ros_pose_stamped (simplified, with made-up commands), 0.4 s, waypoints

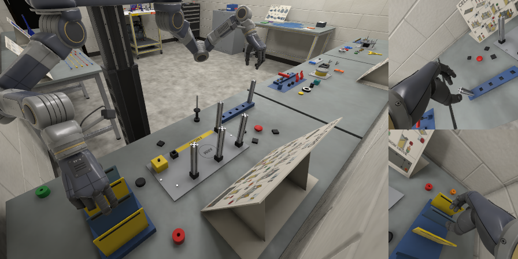R 553 -319 158, -1 0 -100, 100 0 -1, 34, tips 15 22 124, 23 71 126, 6 71 125, -10 40 66, -21 40 59. L 353 518 253, 0 -1 -100, -100 0 0, 40, tips 15 -16 126, 22 -80 127, 6 -62 119, -10 -40 66, -21 -39 59. Base. Camera 875 -306 568, -60 50 -63, 64 77 0
right_pose: {position: {x: 0.5526, y: -0.3189, z: 0.1583}, orientation: {x: -0.707, y: -0.707, z: 0.002, w: 0.003}}
right_gripper: {position: 0.0338}
right_thumb: {thumb_x: 0.0148, thumb_y: 0.0224, thumb_z: 0.1241}
right_index: {index_x: 0.0232, index_y: 0.0712, index_z: 0.1255}
right_middle: {middle_x: 0.0060, middle_y: 0.0711, middle_z: 0.1254}
right_ring: {ring_x: -0.0099, ring_y: 0.0404, ring_z: 0.0661}
right_little: {little_x: -0.0211, little_y: 0.0395, little_z: 0.0590}
left_pose: {position: {x: 0.3528, y: 0.5175, z: 0.2529}, orientation: {x: 0.707, y: -0.707, z: 0.002, w: 0.002}}
left_gripper: {position: 0.0397}
left_thumb: {thumb_x: 0.0148, thumb_y: -0.0161, thumb_z: 0.1257}
left_index: {index_x: 0.0223, index_y: -0.0801, index_z: 0.1271}
left_middle: {middle_x: 0.0055, middle_y: -0.0615, middle_z: 0.1195}
left_ring: {ring_x: -0.0097, ring_y: -0.0403, ring_z: 0.0658}
left_little: {little_x: -0.0213, little_y: -0.0391, little_z: 0.0591}
base: {forward: 0.0000, left: 0.0000, turn_left: 0.000}

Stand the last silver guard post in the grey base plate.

right_pose: {position: {x: 0.5526, y: -0.3189, z: 0.1583}, orientation: {x: -0.707, y: -0.707, z: 0.001, w: 0.003}}
right_gripper: {position: 0.0342}
right_thumb: {thumb_x: 0.0149, thumb_y: 0.0224, thumb_z: 0.1241}
right_index: {index_x: 0.0231, index_y: 0.0719, index_z: 0.1255}
right_middle: {middle_x: 0.0060, middle_y: 0.0712, middle_z: 0.1254}
right_ring: {ring_x: -0.0099, ring_y: 0.0404, ring_z: 0.0662}
right_little: {little_x: -0.0208, little_y: 0.0396, little_z: 0.0590}
left_pose: {position: {x: 0.3528, y: 0.5175, z: 0.2530}, orientation: {x: 0.707, y: -0.707, z: 0.002, w: 0.002}}
left_gripper: {position: 0.0711}
left_thumb: {thumb_x: 0.0148, thumb_y: 0.0123, thumb_z: 0.1229}
left_index: {index_x: 0.0155, index_y: -0.1054, index_z: 0.1235}
left_middle: {middle_x: 0.0064, middle_y: -0.0429, middle_z: 0.0781}
left_ring: {ring_x: -0.0098, ring_y: -0.0404, ring_z: 0.0650}
left_little: {little_x: -0.0210, little_y: -0.0390, little_z: 0.0588}
base: {forward: -0.0003, left: 0.0001, turn_left: 0.000}
